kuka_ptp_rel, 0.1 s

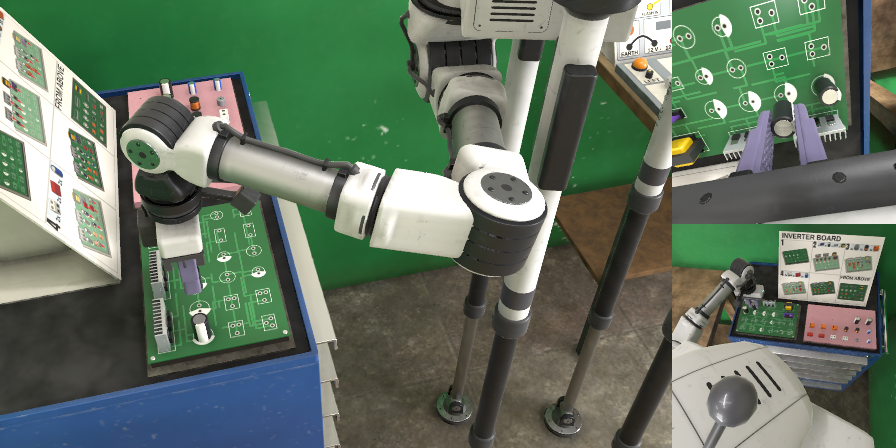R joints -101 94 79 112 -98 -98 -31, 564 315 1041, 1 0 -100, -32 95 0, 21. Torso joints 690. Base. Camera 308 914 1732, 8 -71 -70, -100 -10 -2

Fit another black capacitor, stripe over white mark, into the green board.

PTP_REL {A1 -0.01, A2 -0.49, A3 0.50, A4 0.18, A5 0.62, A6 0.29, A7 -0.06}
GRIP(0.0)
